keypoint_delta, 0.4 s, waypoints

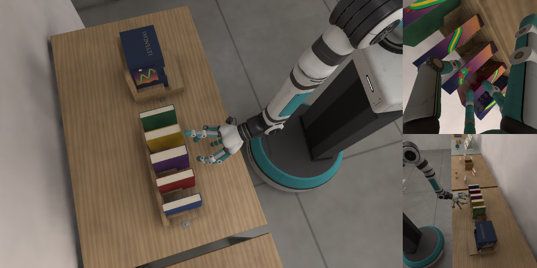R 13 906 270, -87 43 -26, 29 0 -96, 58, tips 0 -42 147, 113 -37 129, 21 28 147, -20 28 147, -113 -37 129. Base. Camera 1039, 1 94 34, 100 -2 0

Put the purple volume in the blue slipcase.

R501500500502500492497499508t500507500i499501501m498498499r502498499l501501500 B500500500
